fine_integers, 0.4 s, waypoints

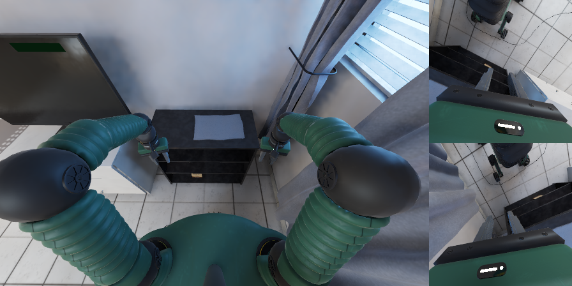R 440 -250 973, 0 0 -100, 24 97 0, 40. L 437 252 971, 0 0 -100, -25 97 0, 41. Base. Head 0 54. Camera 105 0 1585, 58 0 -81, 0 -100 0
43966,-24957,97270,3808,31174,-70,3966,43738,25215,97074,-3925,31144,69,4097,0,0,0,-11,9499

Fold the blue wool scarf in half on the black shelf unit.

44035,-25015,97225,3843,31195,72,3966,43807,25159,97058,-4073,31164,35,4097,4496,290,-20,0,9497
